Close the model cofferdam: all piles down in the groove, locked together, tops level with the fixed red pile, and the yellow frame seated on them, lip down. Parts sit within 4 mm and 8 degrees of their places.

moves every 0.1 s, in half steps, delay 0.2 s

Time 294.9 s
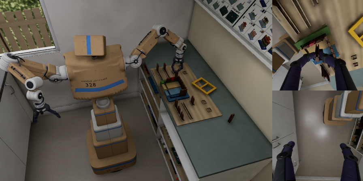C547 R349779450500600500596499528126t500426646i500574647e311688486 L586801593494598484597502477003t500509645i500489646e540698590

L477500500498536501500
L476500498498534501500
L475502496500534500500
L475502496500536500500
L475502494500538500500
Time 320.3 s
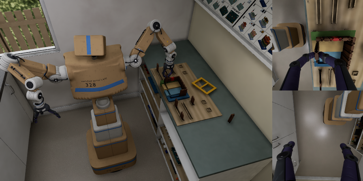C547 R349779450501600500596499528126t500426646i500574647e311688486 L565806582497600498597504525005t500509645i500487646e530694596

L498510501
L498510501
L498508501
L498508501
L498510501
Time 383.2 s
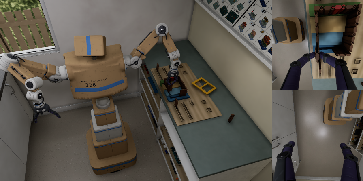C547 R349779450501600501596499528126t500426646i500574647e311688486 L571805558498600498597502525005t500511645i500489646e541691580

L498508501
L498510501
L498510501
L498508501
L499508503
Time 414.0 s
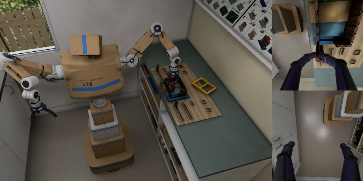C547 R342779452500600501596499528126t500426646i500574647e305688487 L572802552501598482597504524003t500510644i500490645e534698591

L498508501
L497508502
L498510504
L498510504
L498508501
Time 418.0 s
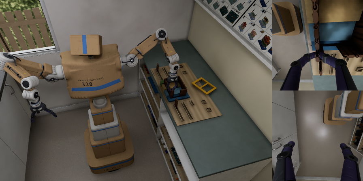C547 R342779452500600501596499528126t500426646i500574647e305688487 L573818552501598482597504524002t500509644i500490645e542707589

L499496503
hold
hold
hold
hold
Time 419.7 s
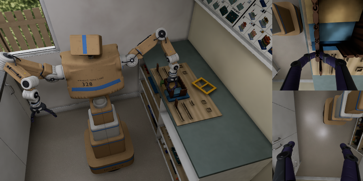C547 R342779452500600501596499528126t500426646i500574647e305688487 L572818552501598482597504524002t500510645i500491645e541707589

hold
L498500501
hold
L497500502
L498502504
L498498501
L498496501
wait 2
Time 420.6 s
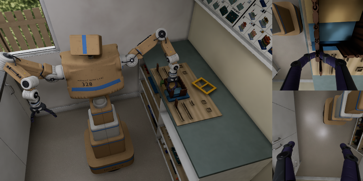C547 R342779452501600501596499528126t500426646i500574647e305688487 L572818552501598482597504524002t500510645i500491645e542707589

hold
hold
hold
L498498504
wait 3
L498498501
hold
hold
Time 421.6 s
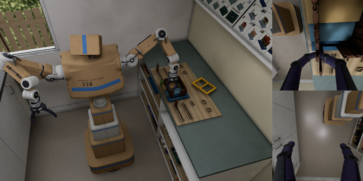C547 R342779452500600501596499528126t500426646i500574647e305688487 L572818552501598482597504524002t500510645i500491645e542707589

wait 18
L498496501
L497494502
L497494502
hold
hold
L497498502
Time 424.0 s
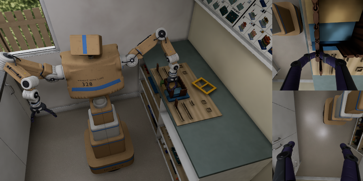C547 R342779452500600501596499528126t500426646i500574647e305688487 L572818552501598482597504524002t500510645i500491645e541707589

hold
L498500501
L498500501
hold
L497500502
L499502503
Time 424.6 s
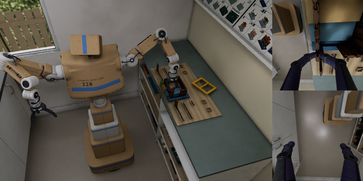C547 R342779452500600500596499528126t500426646i500574647e305688487 L572818552501598482597504524002t500510645i500491645e542707589

L499504503
L498496501
L497496502
Lt500482490
hold
hold
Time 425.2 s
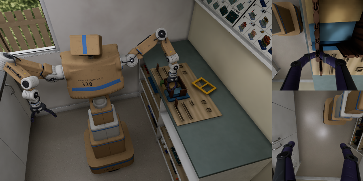C547 R342779452500600501596499528126t500426646i500574647e305688487 L572818552501598482597504524002t500510645i500491645e542707589

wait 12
L499498503
hold
hold
hold
hold
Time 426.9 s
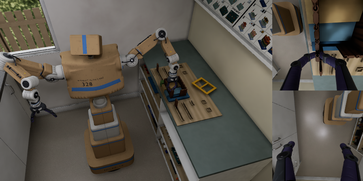C547 R342779452500600501596499528126t500426646i500574647e305688487 L572818552501598482597504524002t500509644i500491645e542707589

L498496501
hold
L498498501
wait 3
L499498503502500499500
hold
hold
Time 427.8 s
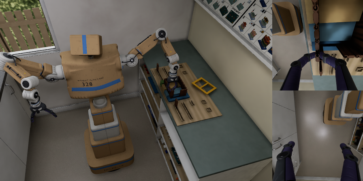C547 R342779452500600501596499528126t500426646i500574647e305688487 L572818552501598482597504524002t500509644i500490645e542707589

L498498501499500498500
hold
hold
L497496502
hold
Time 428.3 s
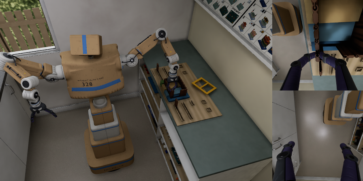C547 R342779452500600501596499528126t500426646i500574647e305688487 L573818552502598482597503524002t500509644i500491645e542707589

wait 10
L498498501
hold
hold
L498498501
hold
L498500501
L498500504
L498502504
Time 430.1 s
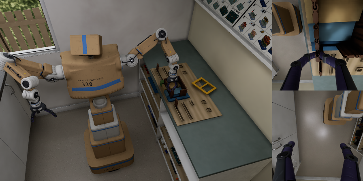C547 R342779452500600501596499528126t500426646i500574647e305688487 L573819552502598482597503524002t500509644i500491645e542707589

L498502501
L498504501
L498504501
L497504502
L497504502
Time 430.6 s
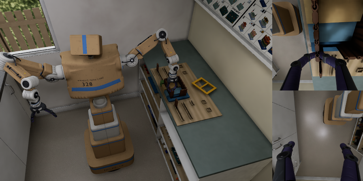C547 R342779452500600501596499528126t500426646i500574647e305688487 L573820552502598482597503524002t500509644i500491645e542708589

hold
L499500503
L499500503
L498500501
hold
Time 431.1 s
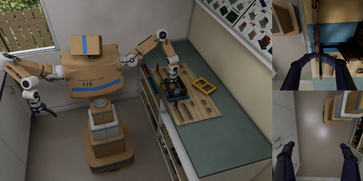C547 R342779452500600501596499528126t500426646i500574647e305688487 L573822552502598482597503524002t500509644i500491645e543709589

L498500501
hold
L498498501
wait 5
Lt500483491i500525486
Lt500492497i500513495
Lt500501500i500500501
Lt500502500i500498500
Lt500504500i500496500
Lt500509500i500491499
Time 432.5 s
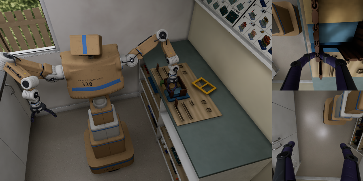C547 R342779452501600500596499528126t500426646i500574647e305688487 L572822552502598482597503524006t500511645i500489646e543709589

Lt500511501i500489500
Lt500507501i500492501
Li500496501
hold
hold
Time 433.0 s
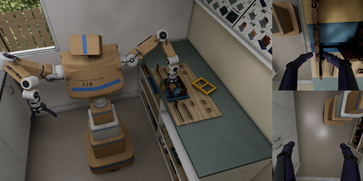C547 R342779452500600501596499528126t500426646i500574647e305688487 L573822552502598482597503524027t500522646i500478646e543709589

L499492503
L498486504
L497476502
L497468502
L498464501
L498464501
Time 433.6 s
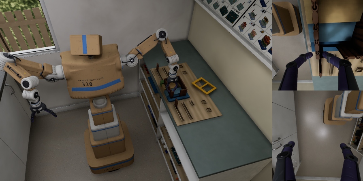C547 R343779452500600500596499528126t500426646i500574647e305688487 L573819552502598482597503524027t500522646i500478646e542708589

L498474501
L497486502
hold
hold
hold
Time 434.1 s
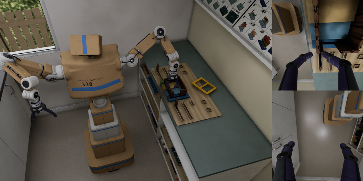C547 R342779452500600501596499528126t500426646i500574647e305688487 L572813552502598482597503524027t500522646i500478646e539703590

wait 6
L504498484503500501500t500502500i500499500
L512496461507500500500
L522496438513500502500
L528498425517500502500
L528500418517500502500
L526502422514500501500
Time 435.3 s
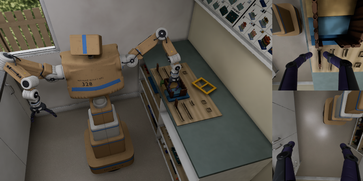C547 R342779452501600500596499528126t500426646i500574647e305688488 L575813545501599487597502524029t500524646i500478646e544706584

L516508444510498501500
L508514470507498500500
L504510486
hold
hold
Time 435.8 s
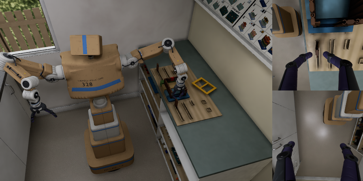C547 R343779452500600500596499528126t500426646i500574647e305688488 L581815528499600499597502525030t500524646i500477646e555718569

hold
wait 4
L497496502
L497498502
L496504500
L495510499501500497500
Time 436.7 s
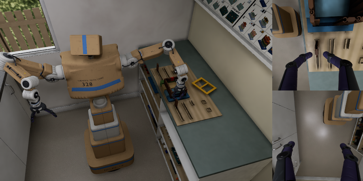C547 R342779452500600500596499528126t500426646i500574647e305688488 L582816528499600500597501525030t500524646i500477646e555719568

L497514499
L497516499
L498516501
L497514502
L497510502
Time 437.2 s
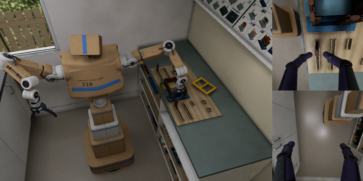C547 R342779452500600500596499528126t500426646i500574647e305688488 L581819527500600500597500525030t500524646i500477646e556722567

L497504502
hold
hold
hold
Lt500496500i500504500
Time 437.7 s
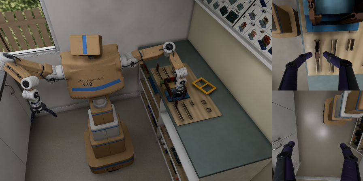C547 R342779452500600500596499528126t500426646i500574647e305688488 L581822527500600500597500525030t500524646i500477646e557724567

hold
Lt500496500i500504500
Lt500496500i500504500
Lt500496500i500504500
Lt500496500i500504500
Lt500496500i500504500
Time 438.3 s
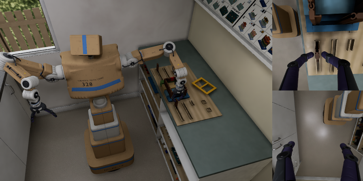C547 R342779452500600500596499528126t500426646i500574647e305688488 L581822527500600500597500525019t500518646i500482646e557724567

Lt500496500i500504500
Lt500496500i500504500
Lt500496500i500505500
Lt500495498i500509496
Lt500487494i500521490
Lt500480489i500530482
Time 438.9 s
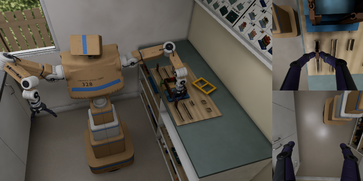C547 R342779452500600500596499528126t500426646i500574647e305688488 L581822527500600500597500525009t500512646i500487647e557724567

Li500529483
Lt500480489i500529483
Lt500480490
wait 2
L499474503
L499450503
L499424503
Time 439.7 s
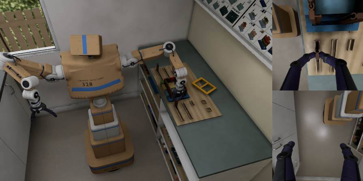C547 R342779452500600500596499528126t500426646i500574647e305688488 L581822527500600500597500525005t500511645i500489646e557724567

L499410503
L497406506500494500500
L496418509501486502500
L497442515499474503500e483466507
L498468520499468503500e485474506
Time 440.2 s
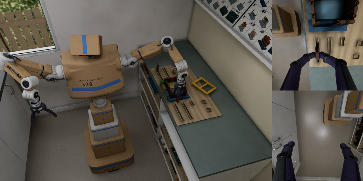C547 R342779452500600501596499528126t500426646i500574647e305688488 L582804528501600500596499526005t500511645i500489646e553712569

L496486521500466500500
L496492521500464500500
L498496520501464502500
L498498520501464502500
L496498521500464500500
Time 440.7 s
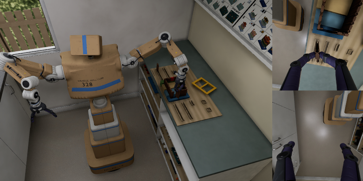C547 R342779452500600500596499528126t500426646i500574647e305688488 L581796532500600499585500552005t500511645i500489646e549706573

L496496521500464500500
L499496522500464500500
L499498522500464500500
L499498522502464499500
L496498521502466499500
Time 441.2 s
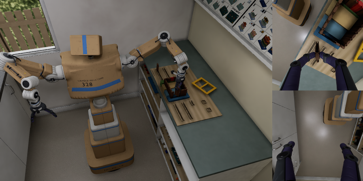C547 R342779452500600501596499528126t500426646i500574647e305688488 L581796537499600500564501577005t500511645i500489646e548707576

L496498521500466500500
L496498521500466500500
L498498520500464500500
L498498520500464500500
L499498522500466500500
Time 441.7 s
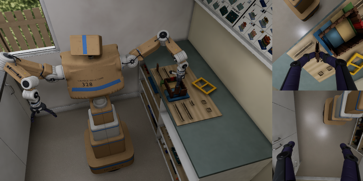C547 R342779452500600501596499528126t500426646i500574647e305688488 L580796543500600500532500595005t500511645i500489646e547708581

L497498523500464500500
L497498523500464500500
L496498521500464500500e492490510
L498498520500464500500e490482503
L498498520500466500500
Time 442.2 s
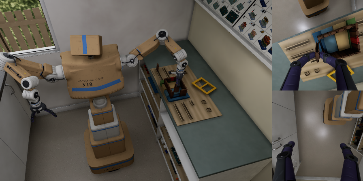C547 R342779452500600501596499528126t500426646i500574647e305688488 L580797548500600500503500600005t500511645i500489646e545708584

L497498515500474500500
L497496511500482500500
L498496508500490500500
hold
hold
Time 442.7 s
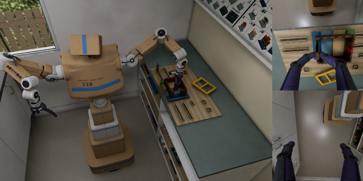C547 R342779452500600501596499528126t500426646i500574647e305688488 L580797552499600500476500597005t500511645i500489646e544706586

hold
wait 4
L497496499498500497500
hold
hold
L498496501499500498500
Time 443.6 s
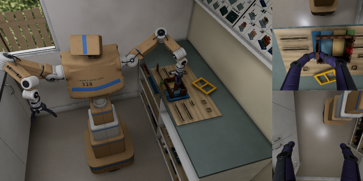C547 R343779452500600501596499528126t500426646i500574647e305688488 L580797552501600499475501597005t500511645i500489646e543706586

hold
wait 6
L496496500
L496496500501500502500
hold
hold
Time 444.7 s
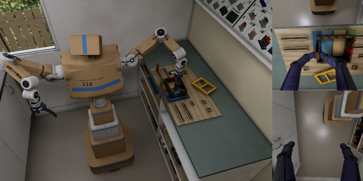C547 R342779452500600500596499528126t500426646i500574647e305688488 L580797552501600498475502597005t500511645i500489646e543706587

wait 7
L498498504
hold
L497498502
L497500502
L498500501
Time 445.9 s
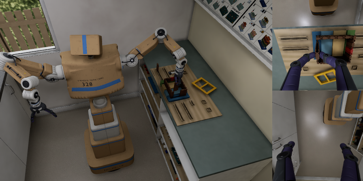C547 R342779452500600500596499528126t500426646i500574647e305688488 L580797552501600499475501597005t500511645i500489646e543706586

L498500501
L497502502
L497504502
L497504502
L498504501
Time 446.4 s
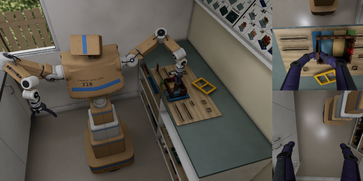C547 R342779452500600500596499528126t500426646i500574647e305688488 L580798552501600499475501597005t500511645i500489646e543707586

L498506501
L498508501
L497508502
L497508502
L498508501
